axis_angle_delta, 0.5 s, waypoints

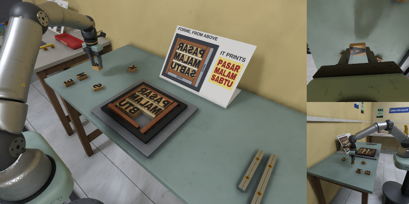R 572 396 82, 0 0 -100, 21 -98 0, 49. Base. Camera 112 -468 587, 56 51 -66, 67 -74 -1

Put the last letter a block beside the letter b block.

position: -4.3 -18.9 1.2; rotation: 0.00 0.01 1.00 32.4; gripper: 3.8
